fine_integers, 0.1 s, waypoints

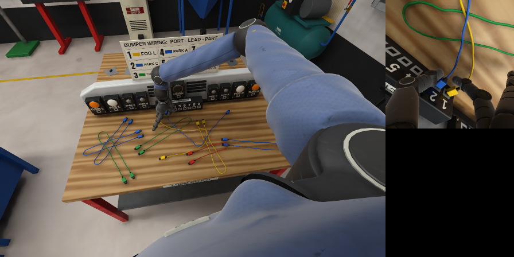R 853 -275 900, 21 -8 -98, -31 94 -14, 75, tips 0 -26 177, 15 126 155, -15 17 178. Base. Head -30 53. Camera 123 -45 1749, 52 -31 -80, -51 -86 0
85327,-27525,89976,-4799,29062,-1655,7494,0,-2615,17701,1517,12606,15546,-1517,1651,17818,0,0,0,-5320,9177

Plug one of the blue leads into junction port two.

85327,-27525,89976,-4802,29065,-1656,6614,0,-1415,17701,1517,12627,15527,-1517,1051,17818,-3,-1,-1,-5241,9160
